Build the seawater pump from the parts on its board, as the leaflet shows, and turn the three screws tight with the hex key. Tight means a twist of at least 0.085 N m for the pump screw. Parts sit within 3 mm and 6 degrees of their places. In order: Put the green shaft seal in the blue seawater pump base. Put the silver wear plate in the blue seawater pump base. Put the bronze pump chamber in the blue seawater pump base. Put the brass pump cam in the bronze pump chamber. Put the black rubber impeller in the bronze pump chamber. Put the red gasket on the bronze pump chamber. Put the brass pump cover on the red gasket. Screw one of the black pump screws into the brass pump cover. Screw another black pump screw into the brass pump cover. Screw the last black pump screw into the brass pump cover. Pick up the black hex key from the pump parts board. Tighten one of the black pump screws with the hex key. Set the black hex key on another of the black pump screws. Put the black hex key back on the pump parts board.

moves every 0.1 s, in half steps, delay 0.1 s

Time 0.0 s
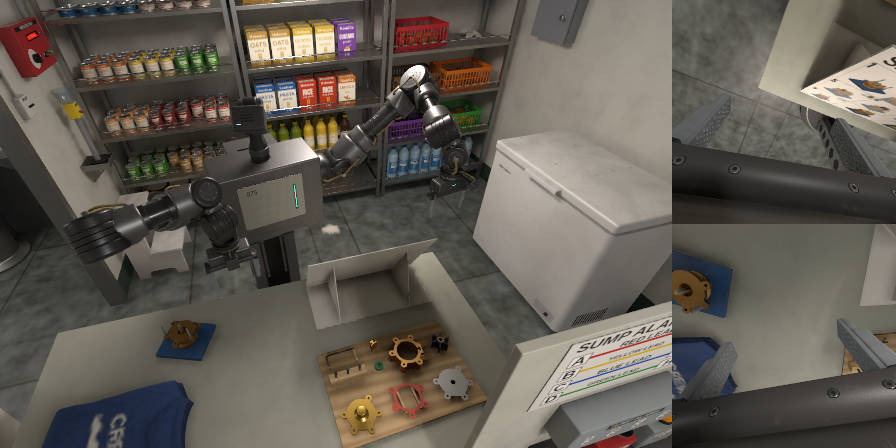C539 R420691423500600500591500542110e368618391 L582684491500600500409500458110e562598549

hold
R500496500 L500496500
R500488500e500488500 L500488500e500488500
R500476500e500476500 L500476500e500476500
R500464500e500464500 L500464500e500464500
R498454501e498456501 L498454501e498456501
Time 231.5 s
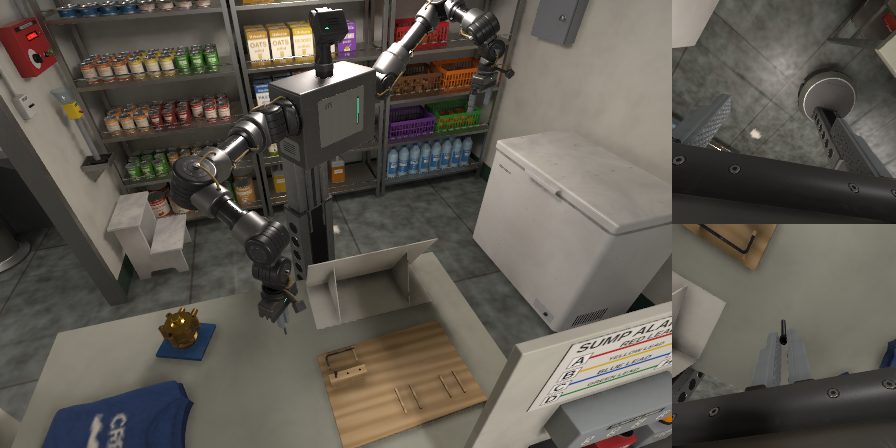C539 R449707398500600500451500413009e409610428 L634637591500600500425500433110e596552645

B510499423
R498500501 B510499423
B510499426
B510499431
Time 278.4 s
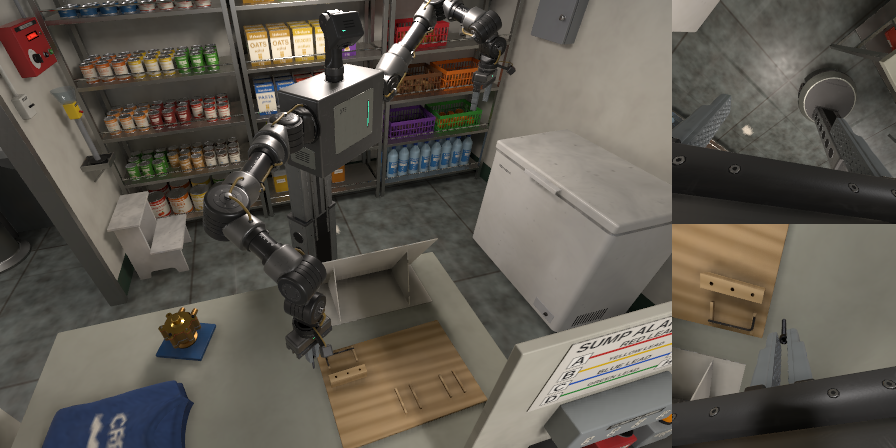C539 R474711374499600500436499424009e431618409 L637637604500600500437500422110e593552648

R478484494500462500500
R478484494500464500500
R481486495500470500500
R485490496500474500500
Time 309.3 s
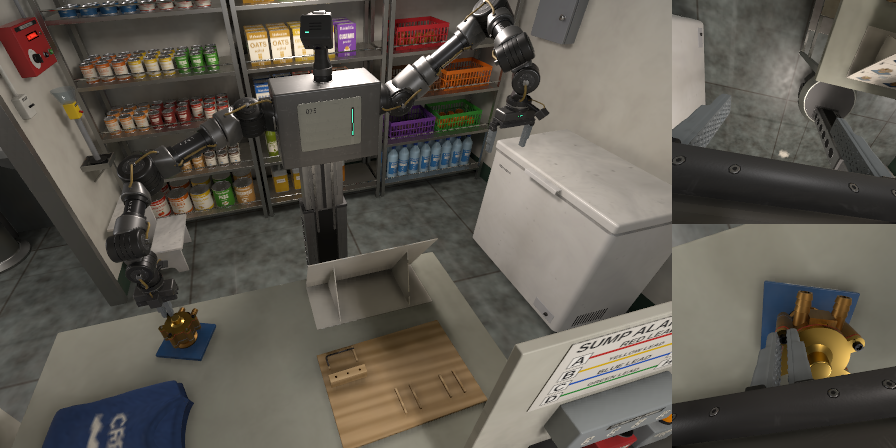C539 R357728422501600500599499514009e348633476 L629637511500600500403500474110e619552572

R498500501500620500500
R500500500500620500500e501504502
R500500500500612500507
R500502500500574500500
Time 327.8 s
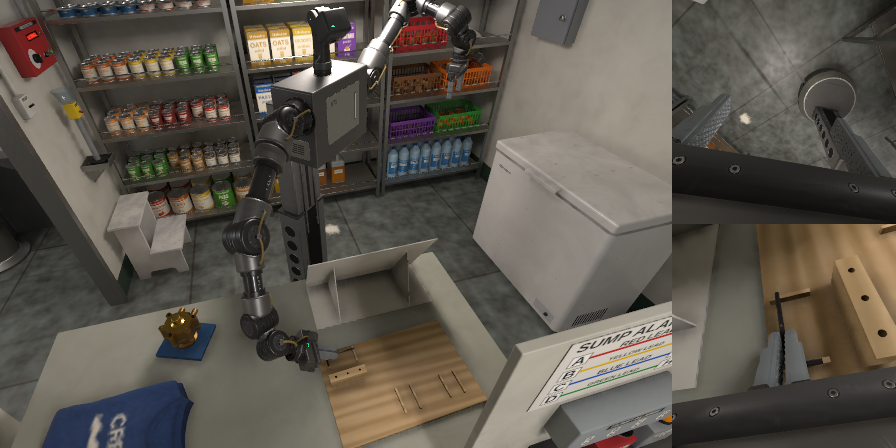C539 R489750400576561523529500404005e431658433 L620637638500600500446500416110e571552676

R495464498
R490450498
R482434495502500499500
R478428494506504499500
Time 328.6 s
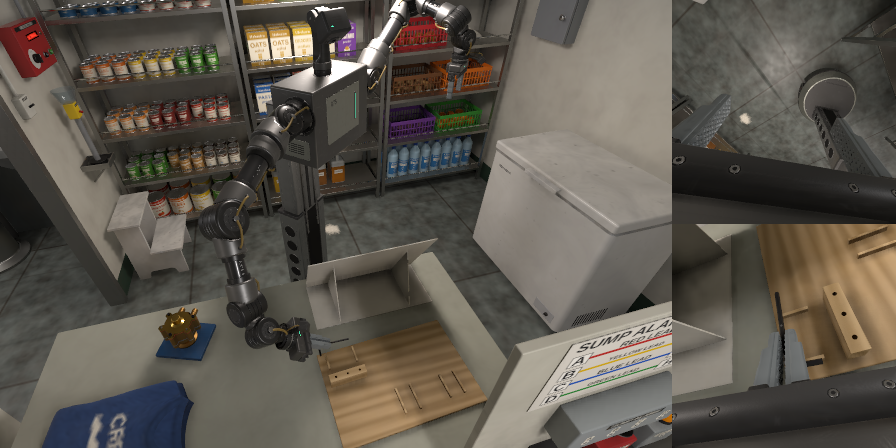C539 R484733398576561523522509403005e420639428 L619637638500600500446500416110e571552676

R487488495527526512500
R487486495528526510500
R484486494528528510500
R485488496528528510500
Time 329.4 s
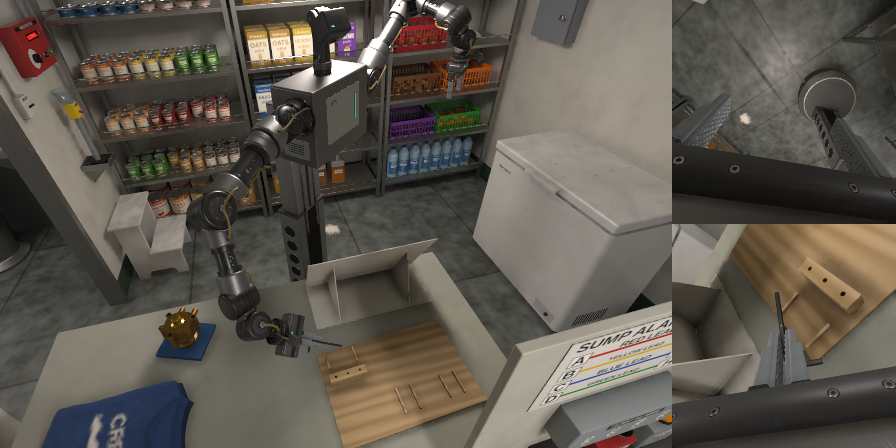C539 R479728395574564518479548415005e414632429 L620637638500600500446500416110e571552676

R484486494529526511500
R485488496529526511500
R486486493529528511500
R486486493526528510500
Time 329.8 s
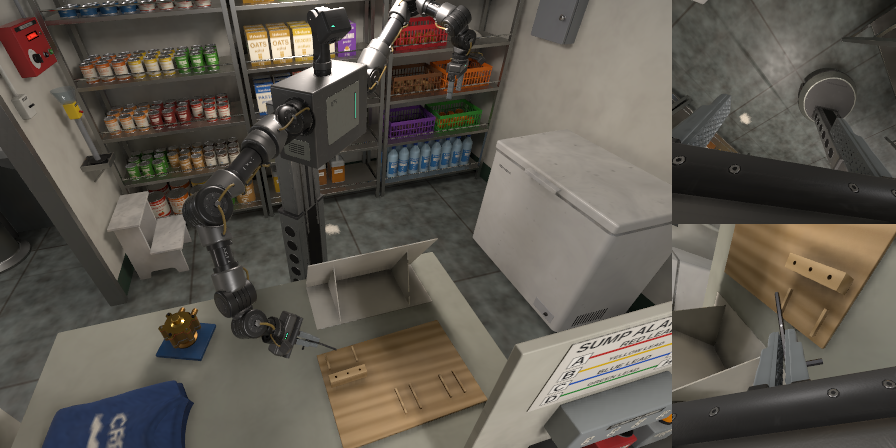C539 R476725394573566517463559429005e412630429 L620637638500600500446500416110e571552676

R485488496526528509500
R485488496526528509500
R486488493526530509500
R485486491526530509500
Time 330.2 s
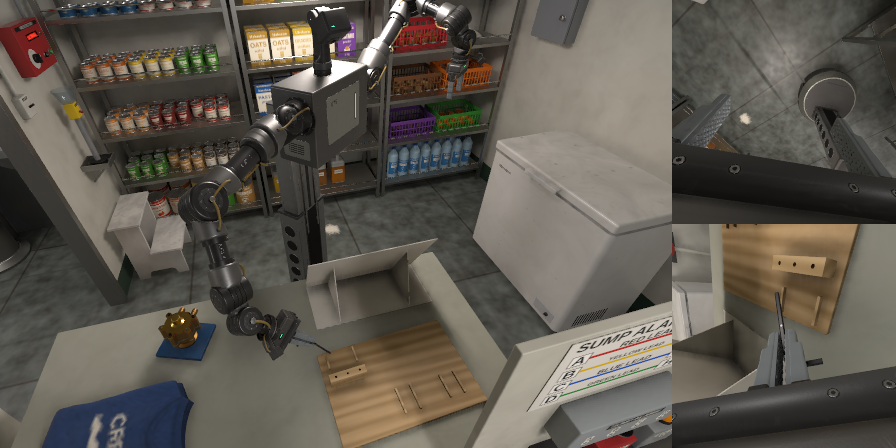C539 R473723393571568515445568452005e409626430 L620637638500600500446500416110e571552676

R486488493525530507500
R486486493525530507500
R485488496526530509500
R484488494526528509500
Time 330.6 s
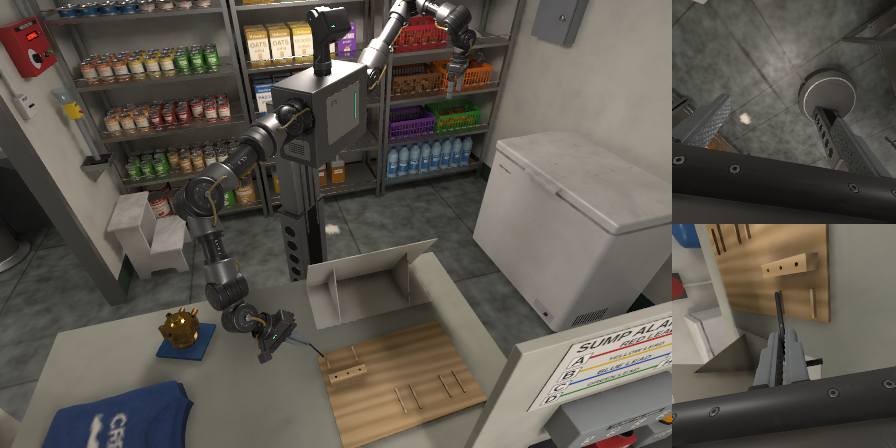C539 R470720391571570512433571478005e407623431 L620637638500600500446500416110e571552676

R484488494527530508500
R484488494525530507500
R485488496525530507500
R484486494526528509500
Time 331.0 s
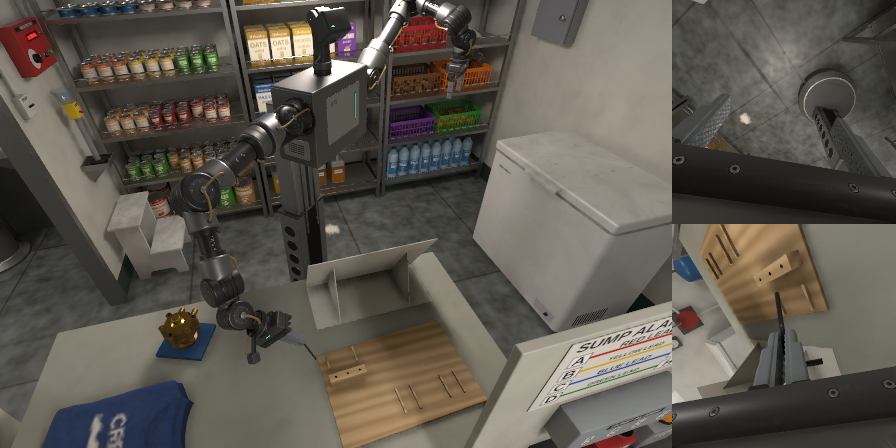C539 R466718390569572510428569505005e405620431 L620637638500600500446500416110e571552676

R484486494526528509500
R484486494526530509500
R484488494526530509500
R483486492525530507500
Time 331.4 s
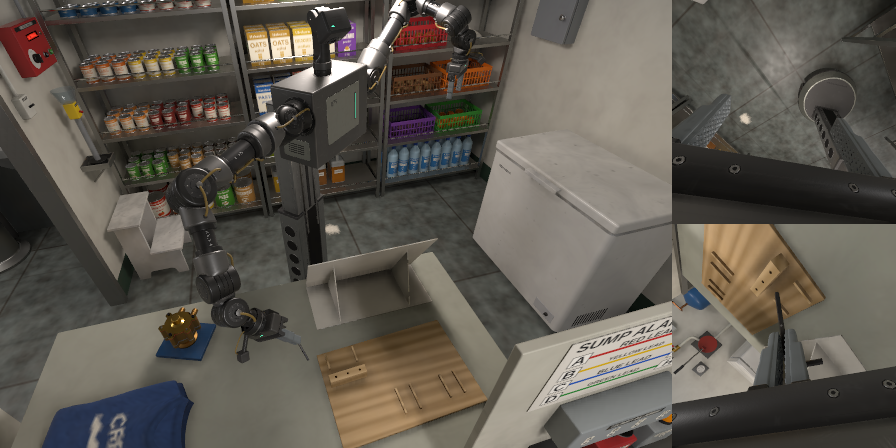C539 R464716389567573510428563529005e404618432 L620637638500600500446500416110e571552676

R484486494525532507500
R486486493524532505500
R487486495524532505500
R487488495524532505500
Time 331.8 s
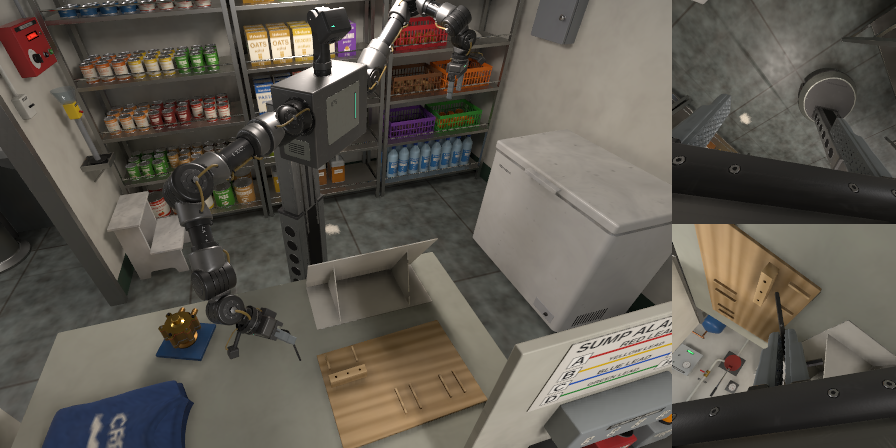C539 R461713388566575508434552554005e403616433 L620637638500600500446500416110e571552676

R487488495524532505500
R487488495524532505500
R486488493521532504500
R484488494522532506500
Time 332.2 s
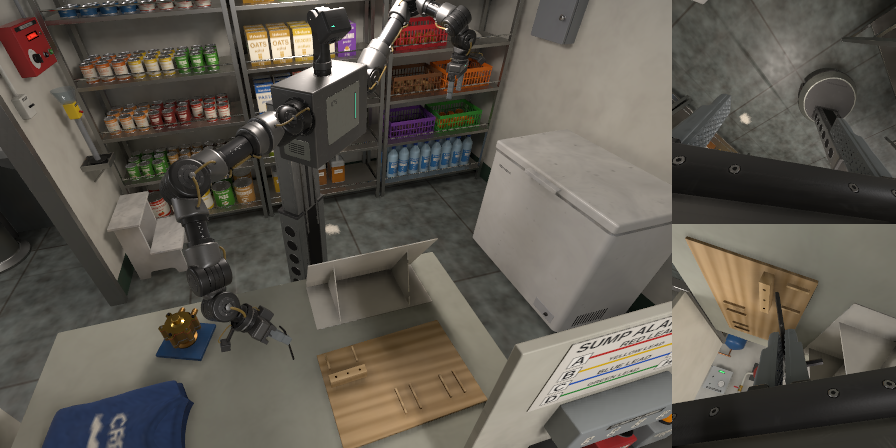C539 R458710387565576506449538577005e401613434 L620637638500600500446500416110e571552676

R484486494524532505500
R485486496524532505500
R485488496524532505500
R484488494522532506500
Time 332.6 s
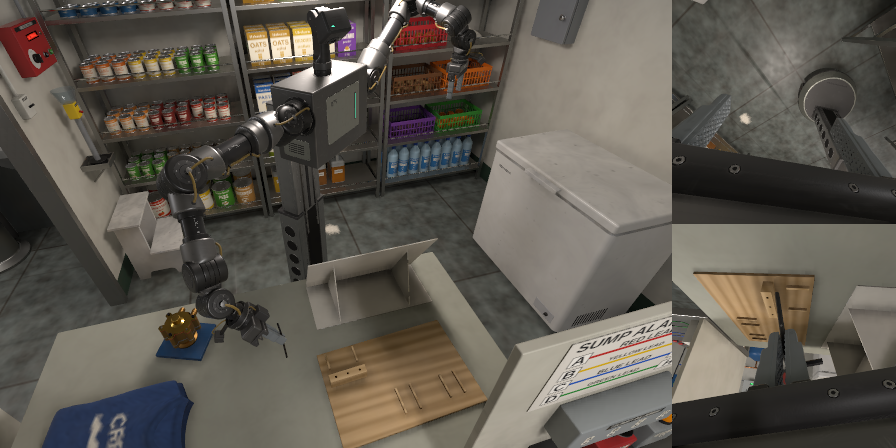C539 R455708385563577504465525590005e400611435 L620637638500600500446500416110e571552676

R486488493521532504500
R487488495521530504500e492498506
R488490497519526505500e492500506
R489492496517522504500
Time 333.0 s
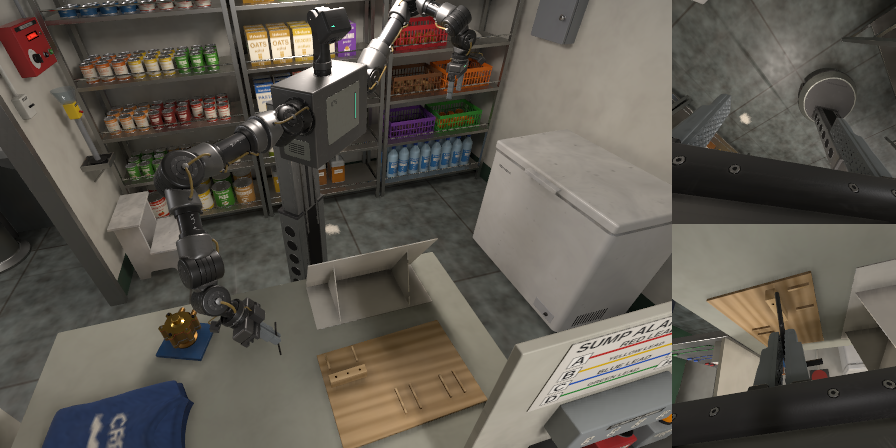C539 R452706384561579502488507599005e397609436 L620637638500600500446500416110e571552676

R492494497512516502500
R496496500507508501500
R498498501503504501500
hold
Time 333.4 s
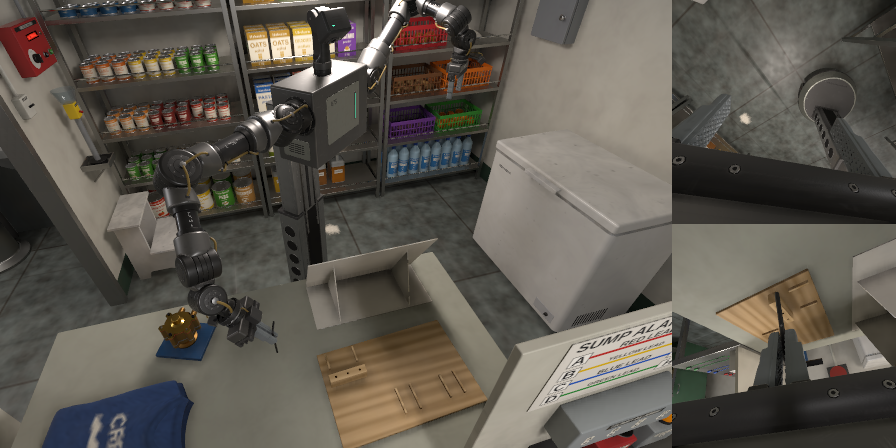C539 R450705384560580502497500600005e397609436 L620637638500600500446500416110e571552676

R500500500
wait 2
B500500497
B500500487
B500500473
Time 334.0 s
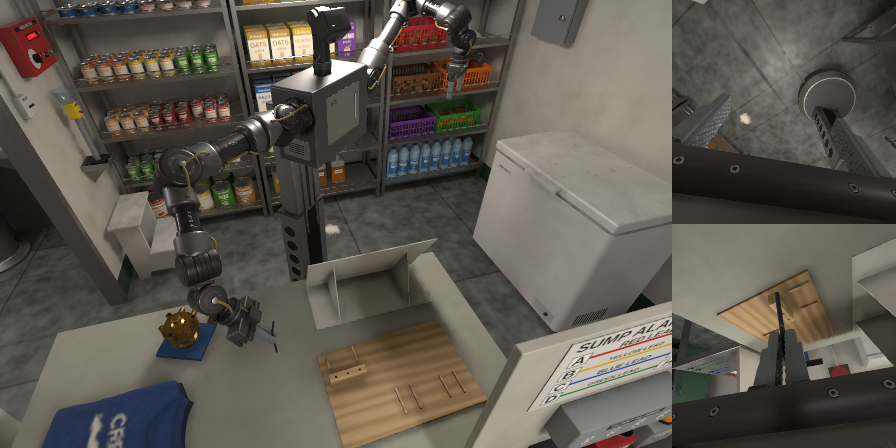C539 R449705384560580501498500600005e395609437 L620637637500600500446500416110e573552674

R496500500 L499500498 B500500458
L498498496 B500500447
R495500498 L498498494 B500500437
R496500500 B500500430
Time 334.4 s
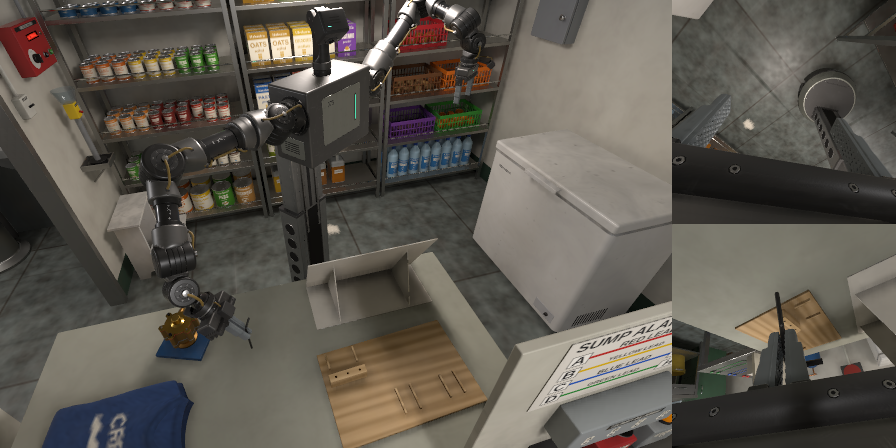C539 R424705389560580493511500599005e375609451 L627637617500600500435500424110e586552658

B500500426
L500500500 B500500425
B500500427
B500500432
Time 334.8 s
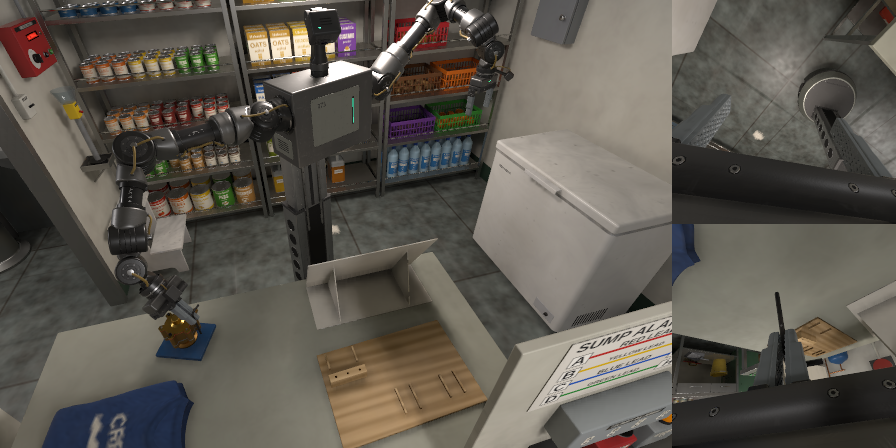C539 R383705404557580481533500594005e349609475 L631637581500600500420500440110e601551631

B500500439
L501500502 B500500451
B500500463
R504498500 B500500476
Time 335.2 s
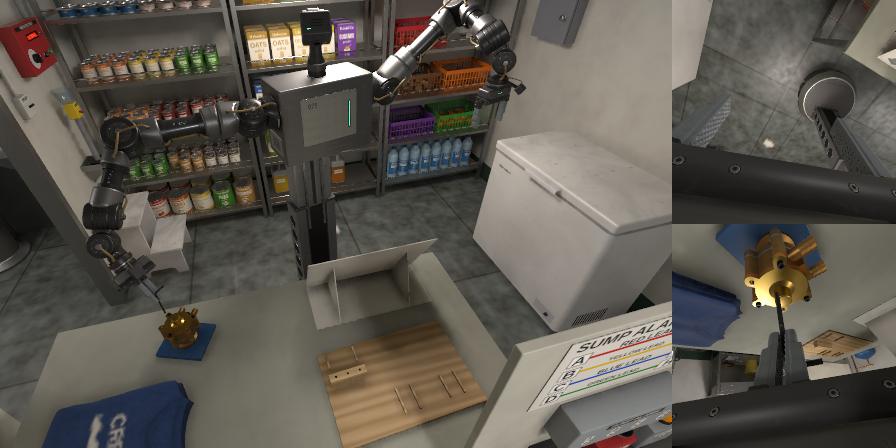C539 R354705421553580471548500588005e335609495 L629637554500600500411500454110e607551610

L504502505 B500500490
R506498498
hold
hold
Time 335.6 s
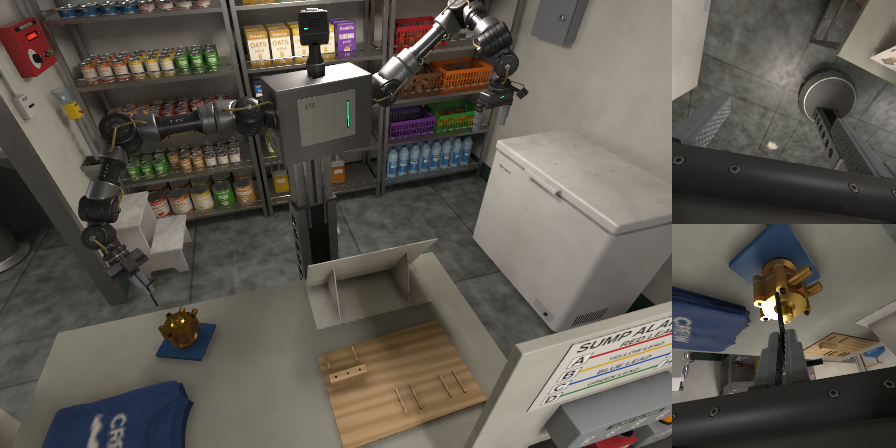C539 R350704425552580470551500586005e333609498 L628637550500600500410500457110e608552608

hold
L498498501
R500500500
hold
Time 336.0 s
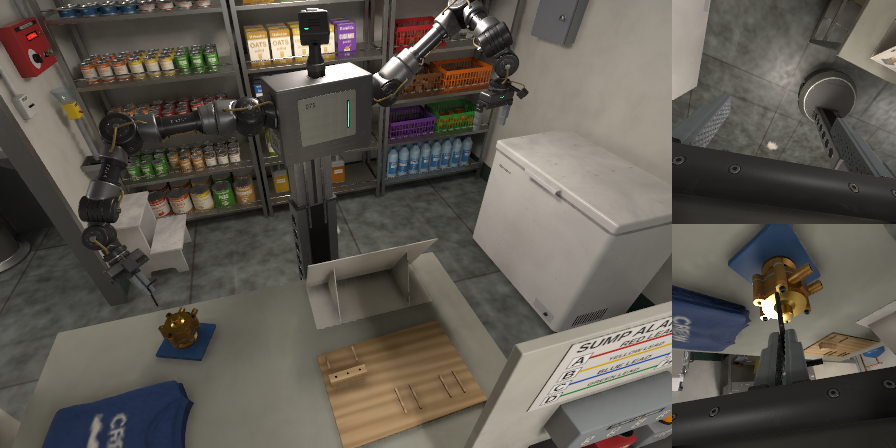C539 R351705424552580470551500586005e333609497 L628637550500600500410500457110e608552608

hold
hold
hold
R500500500500496500500
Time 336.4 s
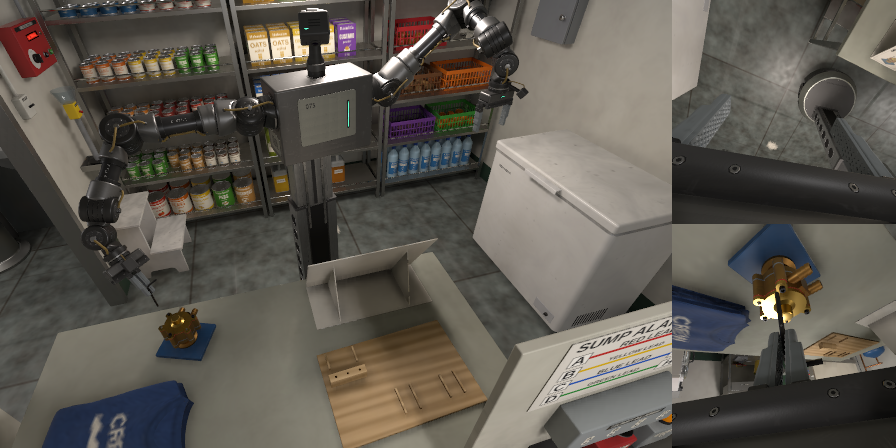C539 R351704424552580470551500586005e333609497 L629637551500600500410500457110e608552608

R502502499500492500500
R506504499500486500500
R508504499500480500500
R512506497500472500500
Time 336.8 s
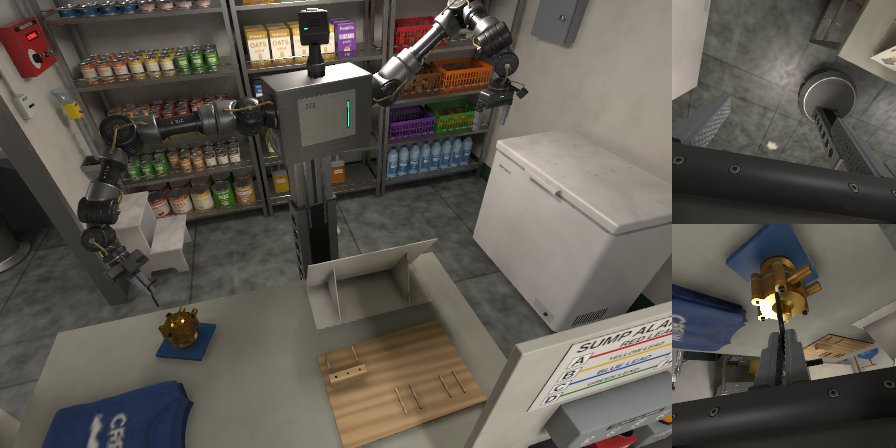C539 R352705424554580473545500589005e334611495 L629637551500600500410500457110e608552608

R513508494500466500500
R515510494501462502500
R515512495501462502500
R517510499502464499500
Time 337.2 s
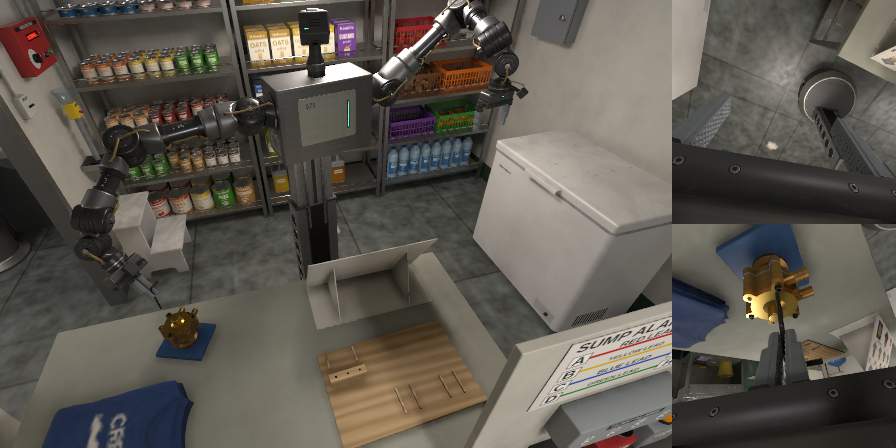C539 R354707423558580486523501597005e340620485 L629637551500600500410500457110e608552608

R519510503501466497500
R519504498502470499500
R514500496501472502500
R508498494499478503500
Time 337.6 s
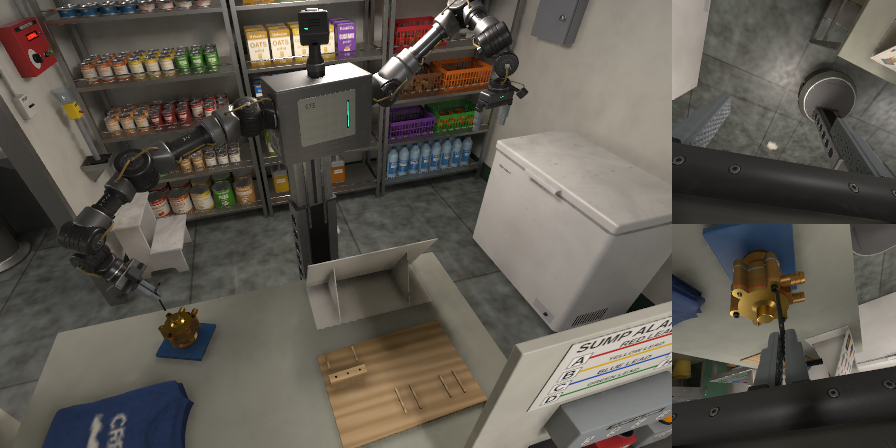C539 R357708423561579499501500600005e354627468 L628637550500600500410500457110e608552608

R504500498498484501500
R500500500500492500500
R498500501
hold
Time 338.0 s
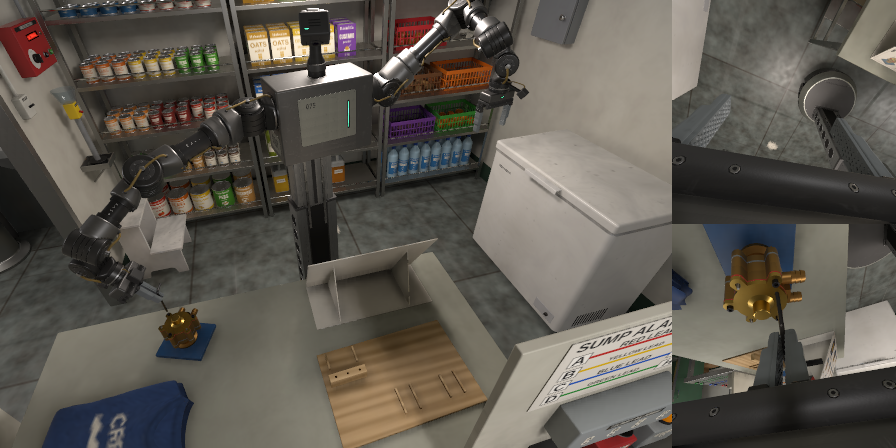C539 R358708422560580505492500600005e358627465 L629637551500600500410500457110e608552608

hold
hold
hold
R500504500
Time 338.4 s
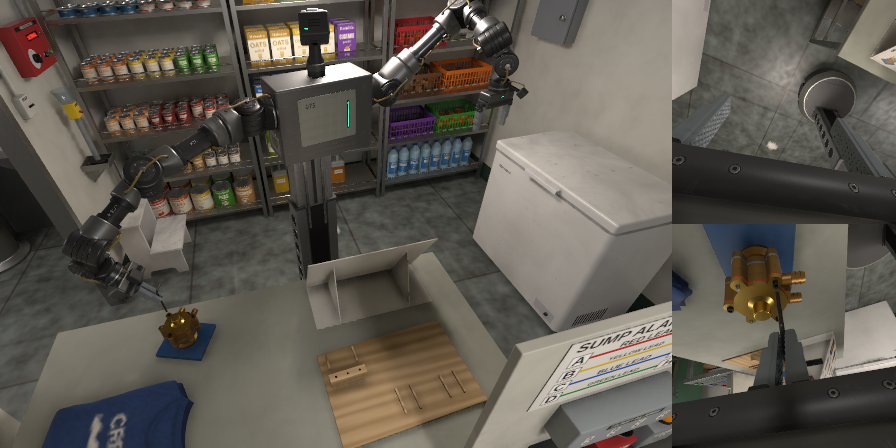C539 R358708422560580505492500600005e358627465 L629637551500600500410500457110e608552608

R498508501
R498510501
R497510499
R500508500
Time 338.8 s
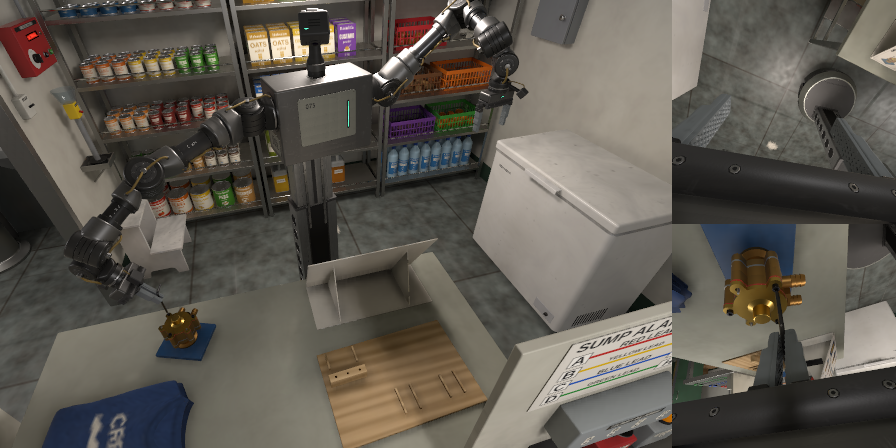C539 R357710422560580505492500600005e358628464 L629637551500600500410500457110e608552608

R502506499
R500506500
R500506500
R500508500
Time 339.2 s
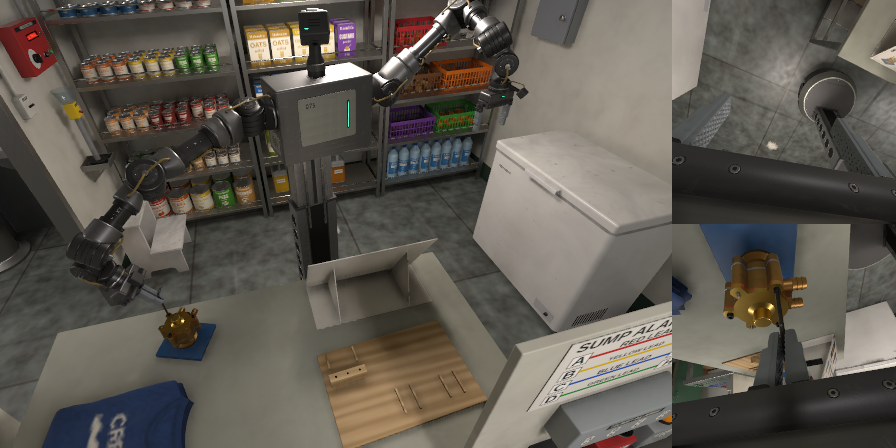C539 R357711422560580505492500600005e359629464 L629637551500600500410500457110e608552608

R498508501
R500498500
hold
hold
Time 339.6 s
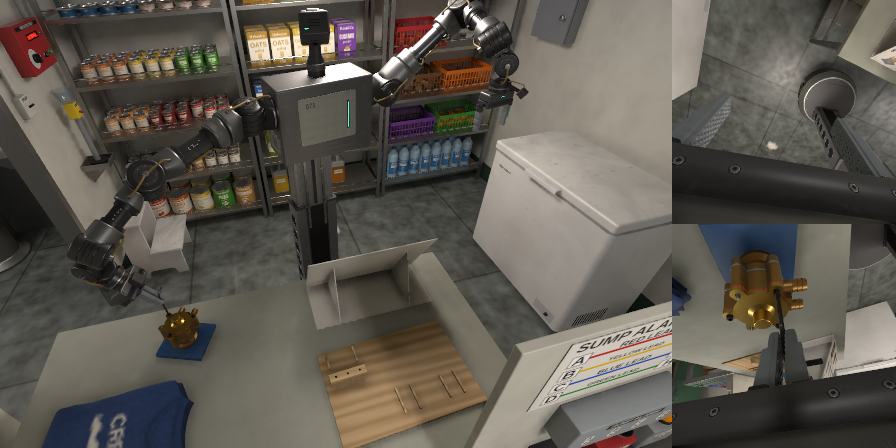C539 R358712422560580505492500600005e359630464 L629637551500600500410500457110e608552608

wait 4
R500500500
R500502500500502500500
R502504499500514500500
R491512510503526503500
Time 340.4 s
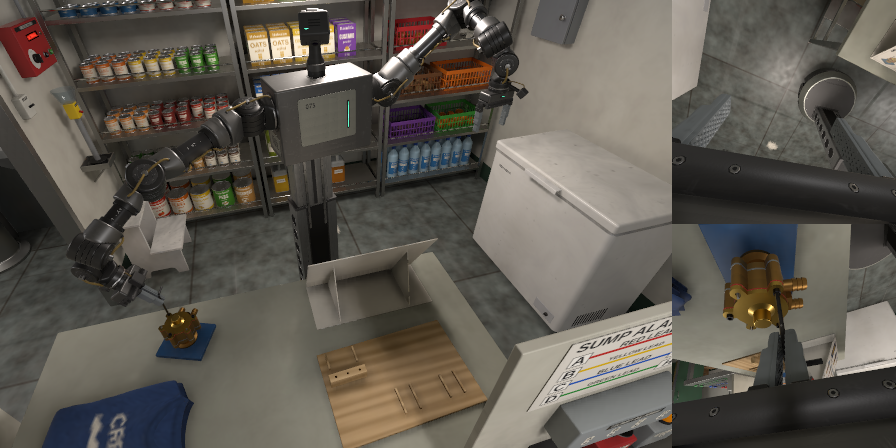C539 R358712422560580503495500600005e357630465 L629637551500600500410500457110e608552608

R456546565521528519500
R435580626542518536500
R481568593536514528500
R552514504506520504500
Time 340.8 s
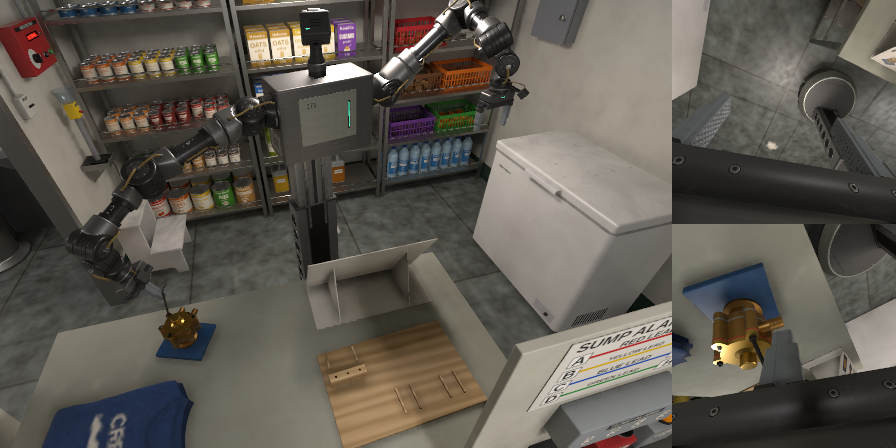C539 R351723437548587509512483598000e347633478 L629637551500600500410500457110e608552608

R500500500500500500500
hold
hold
hold
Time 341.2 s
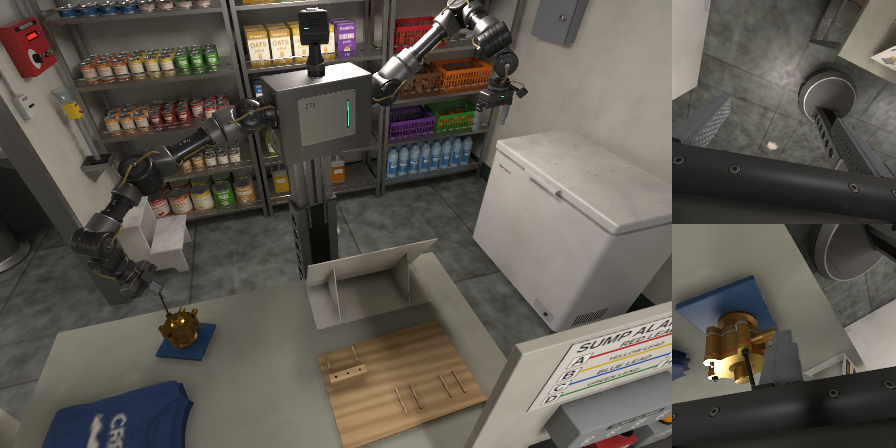C539 R352722437548587509512484598000e347634478 L629637551500600500410500457110e608552608

hold
hold
B501500495
B505500483
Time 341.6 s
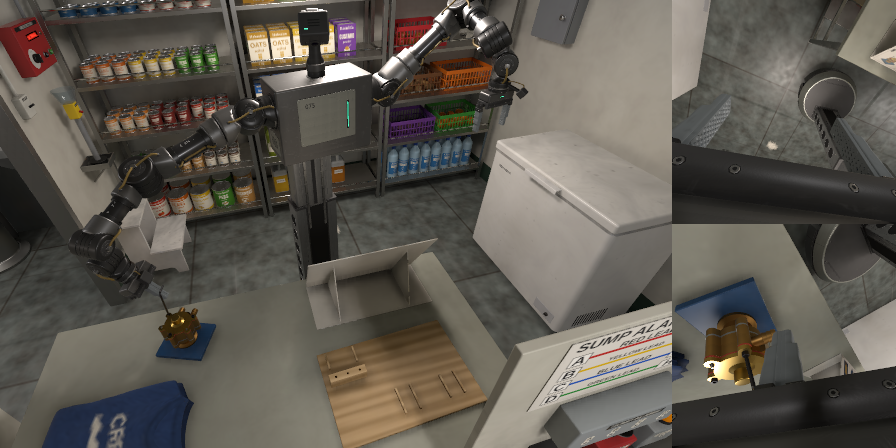C539 R351723437548587509512483598000e348634478 L628637551500600500410500457110e608552608

B511500467
R499502498 L500502491 B516499452
R497504497 B520499440
L496500491 B522499433
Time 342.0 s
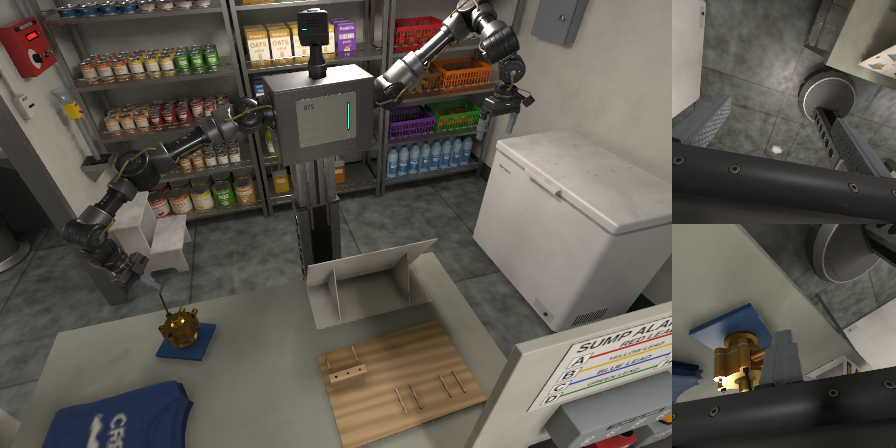C539 R336722449549587502525483595000e337634490 L626637524500600500405500469110e613552584

R496502500 B523499431
B523499432
B521499437
B518499446
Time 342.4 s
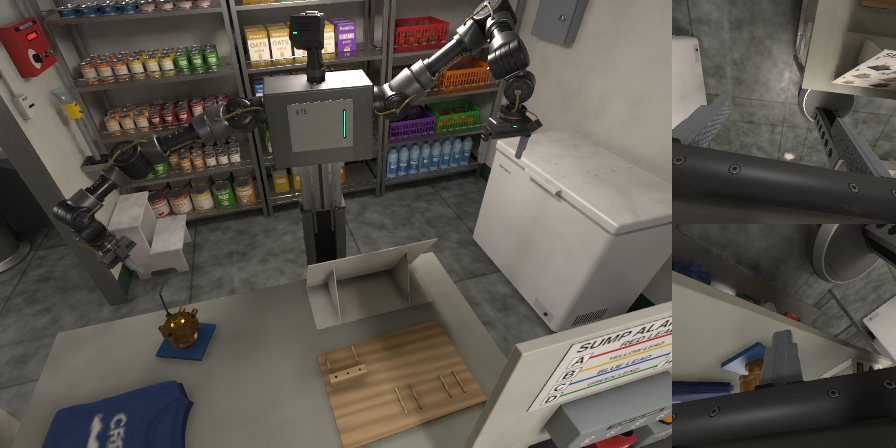C539 R317723467549587494541483590000e328634504 L616637489500600500401500487110e615552555

R502500499 B513499460
B508500476
R503498501 L503498507
R504496500
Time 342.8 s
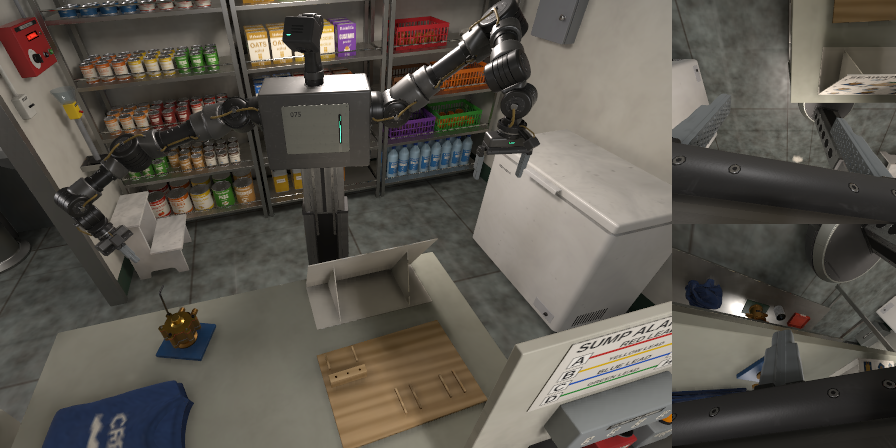C539 R308723479548587489551483585000e322634518 L608637469500600501400500497110e613551531

hold
hold
hold
L497500497
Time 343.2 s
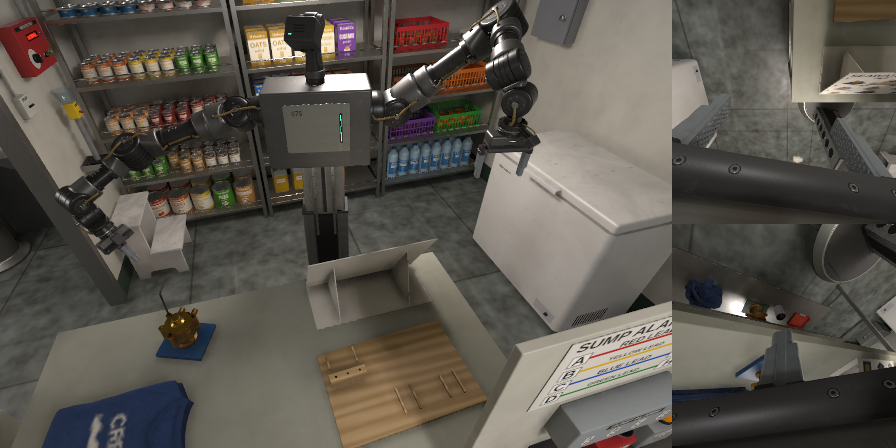C539 R309723479548587489550483585000e322634518 L609637470500600500400500497110e613552531

hold
hold
hold
R501498502
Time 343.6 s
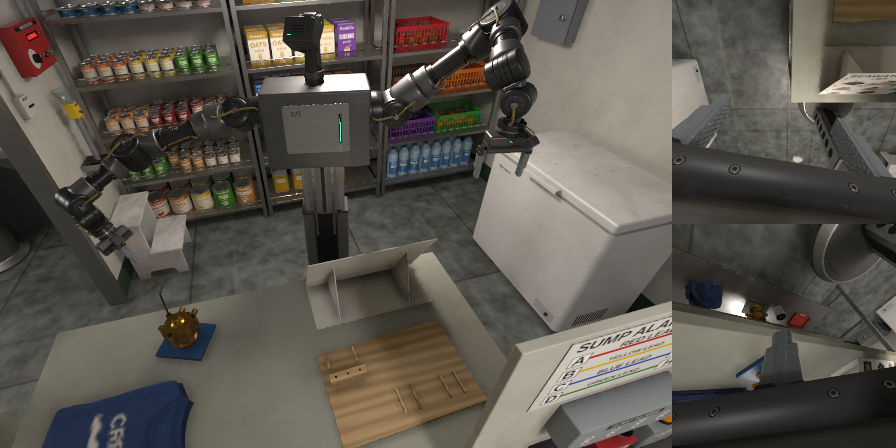C539 R309723479548587489550483585000e322634518 L608637470500600500400500497110e613552531

hold
R501500497500500500532
R506498489500498500500
R515494478497496499500
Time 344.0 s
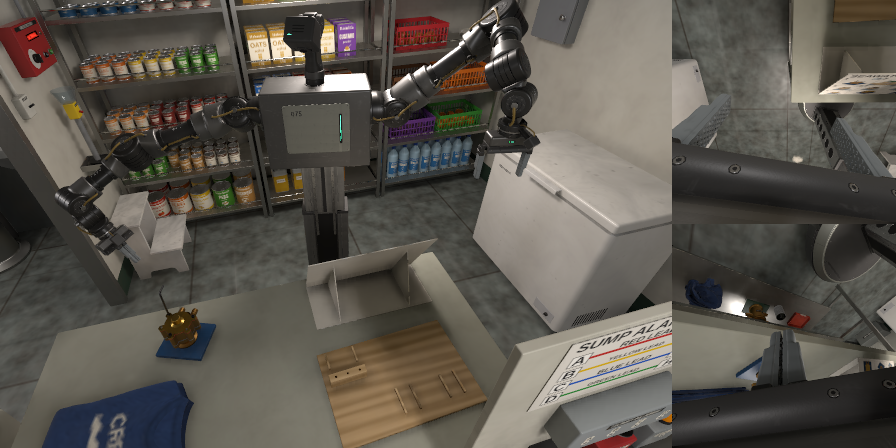C539 R309723478548587489550483585016e322634517 L608637470500600500400500497110e613552531

R529490461495494498500e498490496
R543486442492490497500e500484489
R554478424492488497500e503484477
R562476412489486496500e506488465
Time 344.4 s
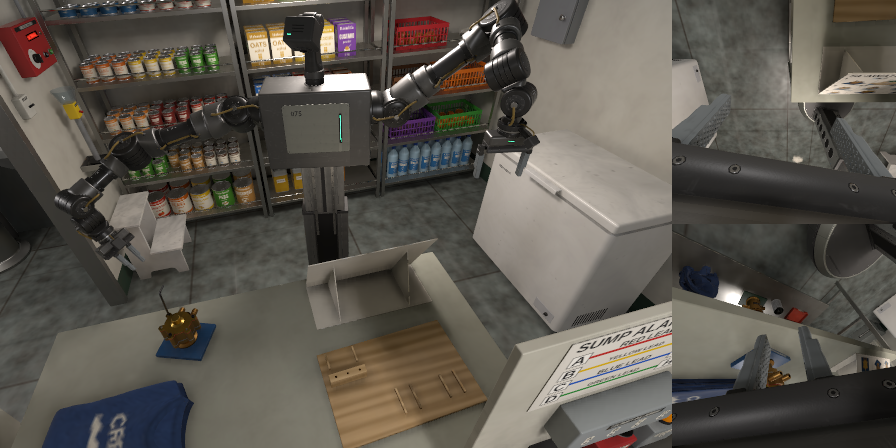C539 R317720468550586488544486589032e322632515 L608637470500600500400500497110e613552531

R568474405489484496500e512490453
R571474402489484496500e517490443
R569474403489484496500e524496435
R567474403489484494500e531494430
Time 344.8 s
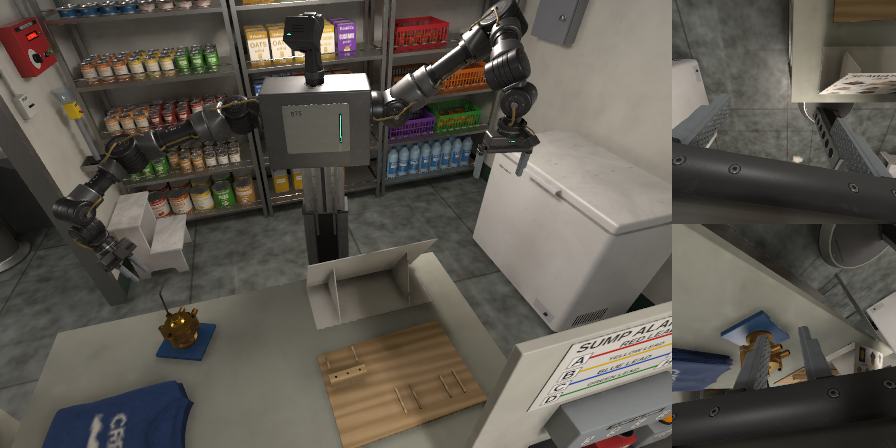C539 R331715449554583488534492594032e326630504 L608637470500600500400500497110e613552531

R567474403489484494500
R565476409489486496500
R558480423490488498500e533492440
R545482439492490497500e531490450
